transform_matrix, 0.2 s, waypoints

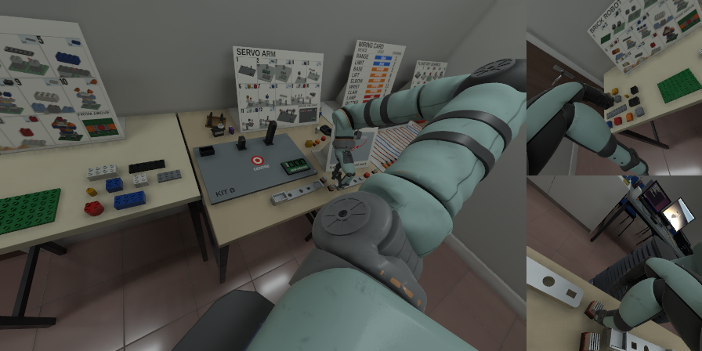R 170 -560 845, -4 3 -100, -79 61 5, 17, tips 13 19 104, 12 60 105, 5 37 62. L 492 252 1102, 0 0 -100, -100 0 0, 81, tips 13 10 103, 18 -89 104, 3 -90 105. Base. Head -49 41. Camera 173 -65 1262, 32 -57 -75, -73 -65 18
right matrix: -0.613 -0.789 -0.040 0.170 -0.790 0.612 0.033 -0.560 -0.002 0.051 -0.999 0.845; gripper: 0.017; thumb: 0.013 0.019 0.104; index: 0.012 0.060 0.105; middle: 0.005 0.037 0.062
left matrix: 0.001 -1.000 -0.002 0.492 -1.000 -0.001 0.000 0.252 0.000 0.002 -1.000 1.102; gripper: 0.081; thumb: 0.013 0.010 0.103; index: 0.018 -0.089 0.104; middle: 0.003 -0.090 0.105
base: 0.000 0.000 0.000
head: -0.857 0.710

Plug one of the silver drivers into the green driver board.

right matrix: -0.620 -0.784 -0.037 0.170 -0.784 0.619 0.030 -0.558 0.000 0.047 -0.999 0.828; middle: 0.005 0.037 0.063
